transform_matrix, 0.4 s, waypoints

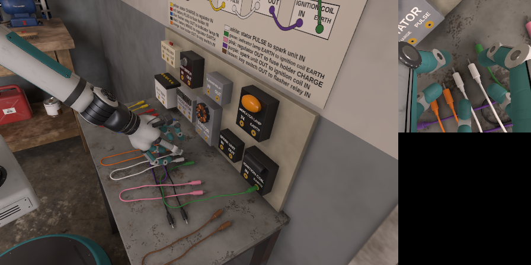R 513 -241 69, 67 -23 -71, -67 23 -71, 60, tips 0 -38 146, 36 -12 146, 22 31 146, -23 31 146, -36 -12 146. Base. Camera 145 -693 553, 59 55 -59, 71 -70 5
matrix: -0.326 -0.668 0.669 0.513 -0.946 0.227 -0.233 -0.241 0.003 -0.709 -0.706 0.069; gripper: 0.060; thumb: 0.000 -0.038 0.146; index: 0.036 -0.012 0.146; middle: 0.022 0.031 0.146; ring: -0.023 0.031 0.146; little: -0.036 -0.012 0.146
base: 0.000 0.000 0.000

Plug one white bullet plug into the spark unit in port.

matrix: -0.326 -0.668 0.669 0.514 -0.945 0.228 -0.233 -0.241 0.003 -0.708 -0.706 0.070
